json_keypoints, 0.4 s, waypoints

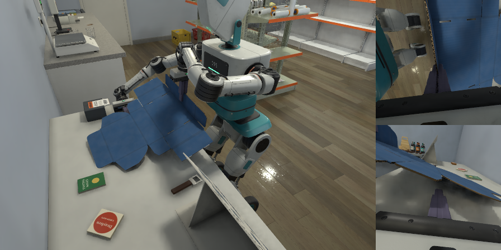R 545 -206 814, 5 98 -17, 100 -5 0, 0. L 297 -54 958, 3 -13 -99, 100 3 3, 3. Base. Camera 748 871 1522, -38 -72 -58, -88 47 -1
{"right": {"points": [538.5, -324.1, 834.1, 534.7, -205.5, 813.6, 554.7, -206.5, 813.7]}, "left": {"points": [292.8, -38.3, 1076.5, 308.0, -53.9, 958.0, 285.4, -54.7, 957.3]}, "base": [0.0, 0.0, 0.000]}

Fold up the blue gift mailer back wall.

{"right": {"points": [546.7, -294.7, 834.5, 536.1, -176.5, 814.0, 556.1, -176.4, 813.9]}, "left": {"points": [293.0, -38.1, 1076.7, 306.9, -53.9, 958.2, 286.9, -54.6, 957.6]}}
